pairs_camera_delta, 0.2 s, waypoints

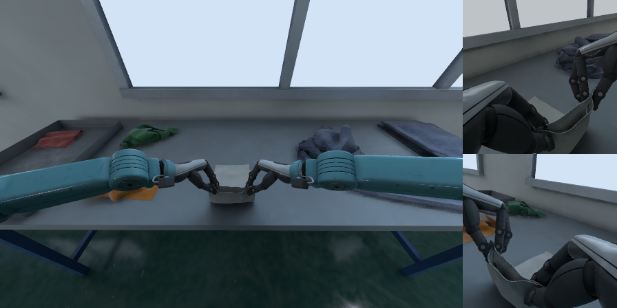R 55 103 456, -57 72 40, -38 -66 64, 0, tips 15 39 126, 22 51 126, 6 52 127. L -50 102 458, 56 72 41, -38 66 -64, 0, tips 15 -40 125, 23 -51 126, 3 -49 125. Base. Head 0 40. Camera 468, 0 -77 -64

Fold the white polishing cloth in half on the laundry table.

R: position x=+4 y=-27 z=+21 rotation rx=-13.1 ry=+4.4 rz=+3.3 thumb thumb_x=+4 thumb_y=+34 thumb_z=-16 index index_x=-3 index_y=-21 index_z=-10 middle middle_x=-1 middle_y=-11 middle_z=-7 | L: position x=-2 y=-27 z=+21 rotation rx=-13.4 ry=-4.1 rz=-3.4 grip=+1 thumb thumb_x=+4 thumb_y=-32 thumb_z=-15 index index_x=-4 index_y=+22 index_z=-11 middle middle_x=+2 middle_y=+8 middle_z=-4 | base forward=+0 left=+0 turn_left=+0.0 | head pan=+0.6 tilt=+0.0
